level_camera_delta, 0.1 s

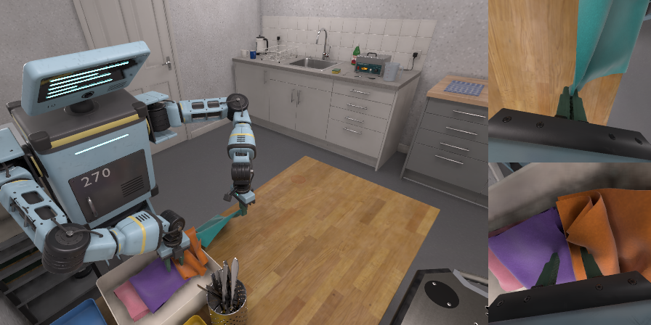R -301 860 635, -11 99 -8, 77 14 62, 40. L -37 787 836, 0 100 0, -58 0 81, 3. Base. Camera 1651, -2 54 84, 100 4 0

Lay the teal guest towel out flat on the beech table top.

R502501502499500500497 L500500500500500500500 B500500500
